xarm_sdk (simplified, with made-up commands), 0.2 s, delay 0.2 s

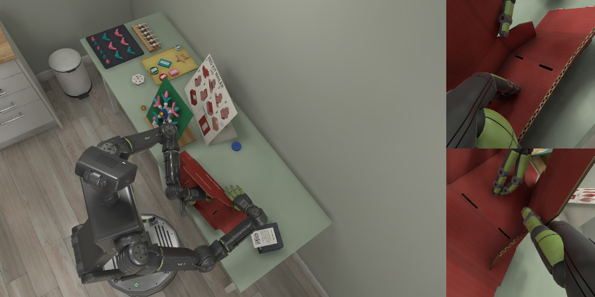R 563 -95 895, 19 15 -97, -35 93 8, 29, tips 52 105 75, 24 143 97, 4 154 102, -18 145 97, -40 123 85. L 381 -2 870, 7 -2 -100, -99 10 -7, 96, tips 17 9 122, 21 -105 125, 4 -107 125, -12 -107 122, -28 -103 103. Base. Camera 159 -472 2444, 25 40 -88, 92 -37 10
right.set_servo_cartesian([563.1, -95.0, 895.1, 175.5, 13.5, -160.6])
right.set_gripper_position(254)
right.move_thumb(52.1, 104.8, 74.9)
right.move_index(23.9, 143.3, 96.7)
right.move_middle(4.2, 153.7, 102.1)
right.move_ring(-18.1, 145.0, 97.3)
right.move_little(-40.2, 122.9, 85.1)
left.set_servo_cartesian([380.8, -2.0, 869.5, -176.2, -0.7, -95.6])
left.set_gripper_position(850)
left.move_thumb(16.6, 8.6, 122.3)
left.move_index(21.2, -104.6, 124.6)
left.move_middle(4.2, -106.6, 124.7)
left.move_ring(-12.3, -106.9, 121.8)
left.move_little(-28.0, -102.9, 103.1)
base.move(0.0, 0.0, 0.0)

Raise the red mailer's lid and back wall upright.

right.set_servo_cartesian([553.0, -98.7, 891.1, 176.5, 13.7, -157.0])
right.set_gripper_position(238)
right.move_thumb(52.5, 105.1, 73.8)
right.move_index(50.1, 142.2, 93.4)
right.move_middle(4.3, 153.7, 101.8)
right.move_ring(-18.1, 144.9, 97.4)
right.move_little(-40.2, 123.0, 84.9)
left.set_servo_cartesian([379.3, -0.6, 854.1, -180.2, 0.0, -95.2])
left.set_gripper_position(848)
left.move_thumb(18.4, 8.8, 122.3)
left.move_index(21.3, -106.3, 124.3)
left.move_middle(3.2, -107.2, 126.8)
left.move_ring(-12.2, -106.3, 121.8)
left.move_little(-28.4, -104.1, 102.1)
base.move(-0.1, -0.1, 0.0)
